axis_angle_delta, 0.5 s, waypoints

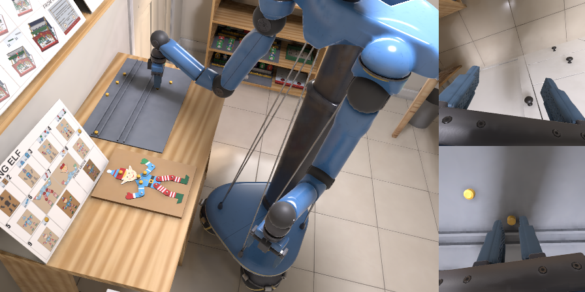R 294 -582 43, 1 -2 -100, 61 79 0, 25. L 407 303 28, 3 1 -100, -26 97 0, 94. Base. Camera 964 578 1120, -47 -49 -74, -80 58 13

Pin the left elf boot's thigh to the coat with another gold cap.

right position: 0.1 -0.1 -2.3; rotation: 0.85 0.53 0.03 1.0
left position: 0.0 0.0 0.0
base: 0.0 0.0 0.0
